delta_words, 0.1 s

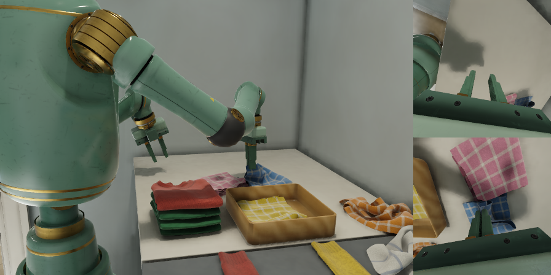R 139 352 1095, 4 100 -8, -38 9 92, 2. L -156 360 1213, 29 94 20, 89 -34 29, 30. Base. Camera 1222, 0 24 97, 100 -1 0

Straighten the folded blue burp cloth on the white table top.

R left 1 up 5 away 3 tipaway 1 tipleft 1 close 2 L right 0 B500500500
